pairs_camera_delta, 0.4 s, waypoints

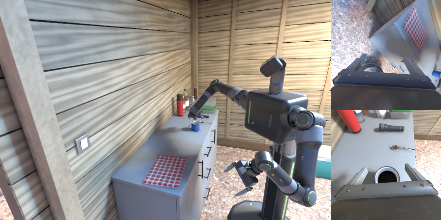R 297 80 1828, 19 38 90, 98 1 -21, 110. L 334 360 929, -44 67 60, -27 -73 62, 110. Camera 830, -6 -94 -34

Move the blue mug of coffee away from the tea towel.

R: position x=+6 y=+56 z=+12 rotation rx=-3.0 ry=+21.0 rz=+9.8 | L: position x=+0 y=+0 z=+0
